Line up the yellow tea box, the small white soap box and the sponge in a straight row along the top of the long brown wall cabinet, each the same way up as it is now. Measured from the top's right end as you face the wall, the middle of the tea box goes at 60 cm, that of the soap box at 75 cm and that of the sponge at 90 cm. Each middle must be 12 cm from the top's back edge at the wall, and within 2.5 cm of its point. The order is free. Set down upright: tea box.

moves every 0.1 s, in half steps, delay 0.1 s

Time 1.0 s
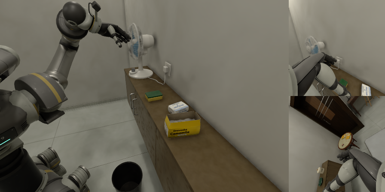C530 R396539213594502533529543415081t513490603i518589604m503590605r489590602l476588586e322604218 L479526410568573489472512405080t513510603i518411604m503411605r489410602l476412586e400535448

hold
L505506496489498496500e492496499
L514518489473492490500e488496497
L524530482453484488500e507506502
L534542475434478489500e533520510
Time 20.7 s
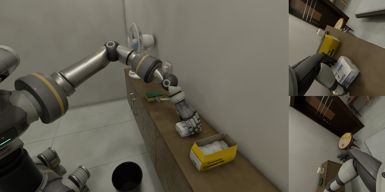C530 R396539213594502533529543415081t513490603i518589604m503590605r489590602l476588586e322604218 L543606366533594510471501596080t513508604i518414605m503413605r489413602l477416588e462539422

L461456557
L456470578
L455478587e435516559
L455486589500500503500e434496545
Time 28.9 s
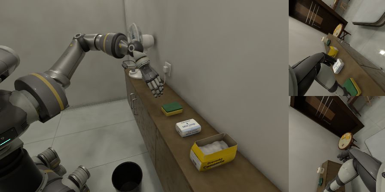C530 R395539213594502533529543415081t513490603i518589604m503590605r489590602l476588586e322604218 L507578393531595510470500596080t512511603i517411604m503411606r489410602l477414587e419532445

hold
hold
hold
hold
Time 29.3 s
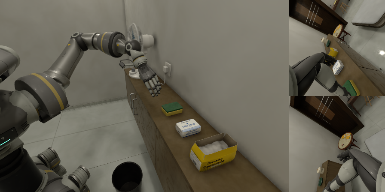C530 R396540213594502533529543415081t513490603i518589604m503590605r489590602l476588586e322604218 L505577393531595509470500596080t512511603i517411604m503411605r489410602l477414587e417531445

hold
hold
hold
hold
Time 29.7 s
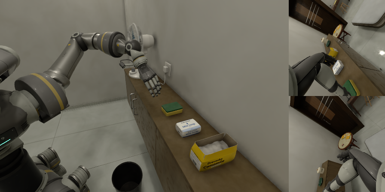C530 R396539213594502533529543415081t513490603i518589604m503590605r489590602l476588586e322604218 L505577393531595509471500596080t512511603i517411604m503411606r489410602l477414587e417531445

hold
hold
hold
hold
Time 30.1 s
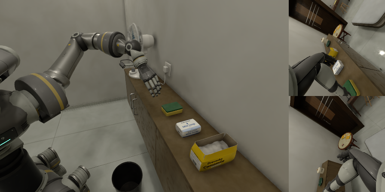C530 R396539213594502533529543415081t513490603i518589604m503590605r489590602l476588586e322604218 L505577393531595509471500596080t512511603i517411604m503411605r489410602l477413587e417531445

done
